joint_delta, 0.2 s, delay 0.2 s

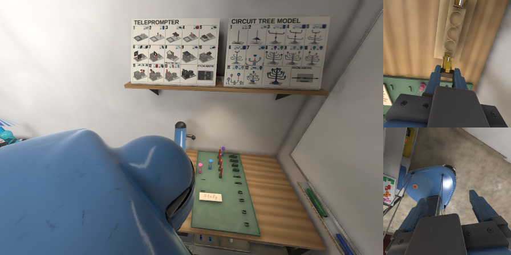R joints 0 -33 141 0 -109 0, 227 -215 848, 0 0 -100, 0 -100 0, 94. L joints 61 40 65 0 -106 78, 360 719 901, 0 -1 -100, 66 76 -1, 28. Torso joints 667. Base. Head 60 35. Camera 74 77 1610, 41 71 -57, 87 -50 0

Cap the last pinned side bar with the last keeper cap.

L500496486500517499473 B500500500
